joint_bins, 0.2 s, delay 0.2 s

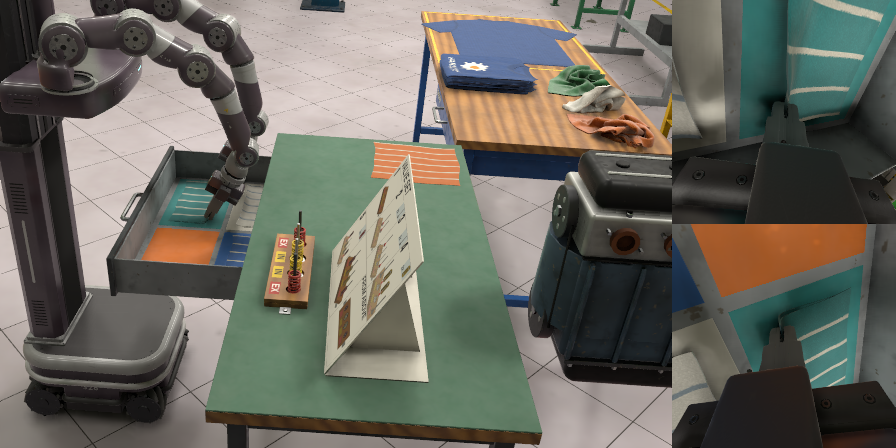R joints -18 85 25 51 11 47 99, 359 -58 709, -47 -1 -88, -88 0 47, 2. L joints -6 85 19 63 4 41 -88, 357 147 709, -47 0 -88, -88 0 47, 2. Torso joints 796. Base. Camera 730 -1809 1732, -1 86 -51, 100 4 6

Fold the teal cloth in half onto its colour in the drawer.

128 127 128 128 128 128 128 47 128 127 128 129 128 128 128 47 128 128 128 128
